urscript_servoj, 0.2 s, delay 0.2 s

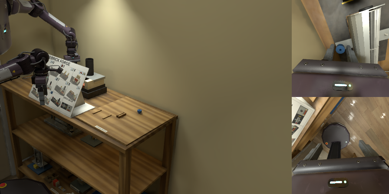R joints -22 8 -24 133 -6 -109 30, 288 -107 187, 0 0 -100, 0 -100 0, 110. L joints 75 68 -121 57 -48 17 16, 401 606 78, 0 0 -100, -95 -31 0, 36. Torso joints 929. Base. Camera 488 -1410 776, 21 89 -41, 98 -21 6
servoj([-0.3881, 0.1445, -0.4192, 2.3193, -0.0967, -1.9087, 0.5321]) # right
rq_move(0) # right
servoj([1.3116, 1.1898, -2.1088, 1.0009, -0.8298, 0.3047, 0.2758]) # left
rq_move(172) # left
set_torso([0.929])
set_base([0.000, 0.000, 0.0000])

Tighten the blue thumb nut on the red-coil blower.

servoj([1.1741, 1.2062, -1.8750, 0.9737, -0.9113, 0.2384, 1.0236]) # left
set_base([0.000, 0.000, 0.0004])
